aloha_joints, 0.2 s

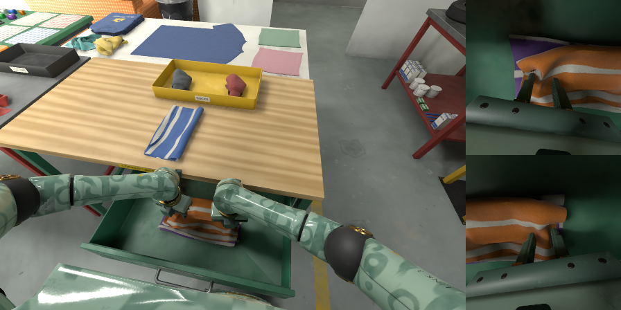R joints 43 -5 -81 62 64 -91 87, 361 63 717, 0 0 -100, 16 -99 0, 30. L joints 45 45 -85 93 71 -74 67, 367 250 716, 0 0 -100, -18 -98 0, 33. Torso joints 376. Base. Head 10 52. Camera 127 13 1406, 61 11 -79, 17 -99 0
[0.784, 0.787, -1.479, 1.622, 1.235, -1.293, 1.164, 0.30, 0.745, -0.087, -1.409, 1.075, 1.123, -1.596, 1.514, 0.28, 0.376, 0.000, 0.000, 0.000, 0.173, 0.907]

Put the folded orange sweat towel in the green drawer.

[0.783, 0.786, -1.479, 1.620, 1.235, -1.292, 1.162, 0.30, 0.746, -0.087, -1.408, 1.075, 1.125, -1.598, 1.514, 0.28, 0.376, 0.000, 0.000, 0.000, 0.173, 0.907]
